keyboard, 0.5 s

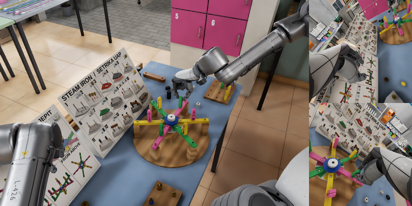R 97 649 786, -1 100 1, -86 -1 51, 6, tips 16 34 133, 17 64 135, 7 49 68, -11 47 60. L -288 560 405, 0 100 0, 7 0 -100, 32, tips 15 -27 134, 25 -75 135, 7 -75 135, -11 -44 71. Base. Camera 804, -1 66 76, 100 2 0

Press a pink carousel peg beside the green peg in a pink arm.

R> d7 r35 w8 z4 thumb 0 1 1 middle -1 -1 10 ring 0 -2 7 L> x1
